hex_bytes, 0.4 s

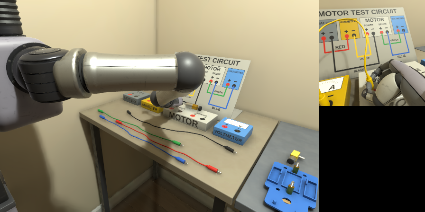R 64 338 833, -17 59 79, 97 -5 25, 2, tips 15 28 91, 15 48 92, 6 38 53, -8 36 47. Base. Camera 404, 1 39 92, 100 -1 0

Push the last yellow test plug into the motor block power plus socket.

7A87FC7F6800800800FF5800800800800800800800800800800800800800800800
